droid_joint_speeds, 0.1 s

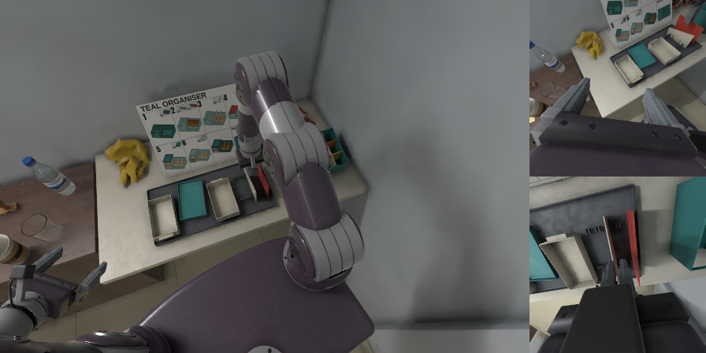R joints 8 60 5 100 -1 14 3, 460 -246 121, 1 -1 -100, -18 -98 1, 10. L joints 54 12 38 129 92 51 -18, 335 274 304, 66 -42 -63, -69 -67 -27, 94. Torso joints 880. Base. Head -30 59. Camera 1 -33 920, 44 -26 -86, -50 -87 0

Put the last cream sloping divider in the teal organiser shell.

[-0.04, 0.02, 0.00, -0.03, 0.00, 0.01, 0.04, 0.89, 0.00, 0.00, 0.00, 0.00, 0.00, 0.00, 0.00, 0.00, 0.000, 0.000, 0.000, 0.00, 0.00, 0.00]
